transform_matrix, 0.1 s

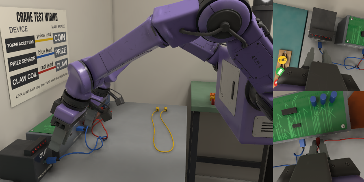R 615 -34 53, 34 -4 -94, -13 -99 0, 12. L 629 237 108, 42 -5 -91, -13 -99 -1, 29. Base. Camera 378 843 433, 6 -96 -28, -100 -7 0
right matrix: 0.932 -0.129 0.338 0.615 -0.121 -0.992 -0.043 -0.034 0.340 -0.001 -0.940 0.053; gripper: 0.012
left matrix: 0.899 -0.126 0.419 0.629 -0.116 -0.992 -0.048 0.237 0.422 -0.006 -0.907 0.108; gripper: 0.029
base: 0.000 0.000 0.000

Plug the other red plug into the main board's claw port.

right matrix: 0.930 -0.128 0.346 0.623 -0.120 -0.992 -0.043 -0.035 0.348 -0.002 -0.937 0.053; gripper: 0.000
left matrix: 0.900 -0.126 0.418 0.631 -0.116 -0.992 -0.048 0.237 0.420 -0.005 -0.907 0.107
